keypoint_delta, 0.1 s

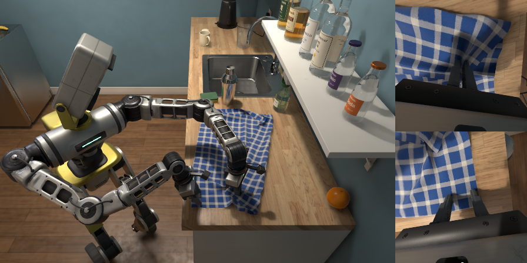R 2 844 555, 38 93 0, 2 0 -100, 39. L 157 850 583, 13 99 -7, -45 0 -89, 7. Camera 1775, 0 68 74, 100 0 0

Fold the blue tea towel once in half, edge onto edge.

R500503499 L500503499498500497502500505
